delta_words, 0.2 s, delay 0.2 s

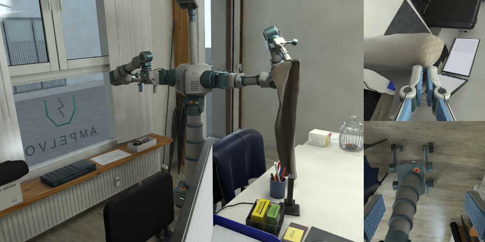R -224 365 1955, 0 100 0, -87 0 49, 96. L 502 155 1544, 19 56 -81, -6 -82 -58, 4. Base. Camera 1539, -1 27 96, 100 4 0

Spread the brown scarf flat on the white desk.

L right 0 open 3 B500500500
